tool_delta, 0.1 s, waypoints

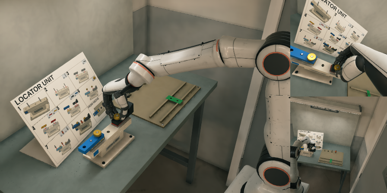R -112 761 936, 0 100 0, -73 0 69, 17, tips 12 44 175, 34 81 177, 9 85 178, -14 58 84, -30 58 76. Camera 882, 0 58 81, 100 0 0

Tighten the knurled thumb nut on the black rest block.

R500498505501500525485t517535487i496485494m499482492r500501497l500500498
